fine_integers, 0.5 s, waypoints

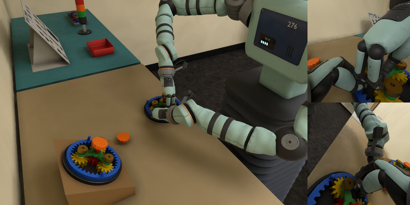R 383 -155 52, 0 0 -100, 41 91 0, 0, tips 12 46 97, 18 41 101, 3 45 102. L 423 -157 18, -34 -60 -72, -87 49 0, 0, tips 12 -29 105, 13 -47 105, 5 -36 62. Base. Camera 765 490 620, -35 -72 -60, -90 44 0
38292,-15477,5167,6570,30675,28,0,1238,4556,9737,1837,4097,10123,324,4477,10222,42254,-15718,1759,12313,-21016,4920,13,1241,-2918,10503,1348,-4734,10498,476,-3649,6197,0,0,0

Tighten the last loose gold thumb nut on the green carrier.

38243,-15492,5246,6550,30674,16,3663,1272,1302,10385,1830,6229,10509,326,6284,10474,42258,-15699,1624,12330,-21123,4917,0,1198,-3023,10486,1286,-4937,10533,563,-3665,6270,-2,82,1
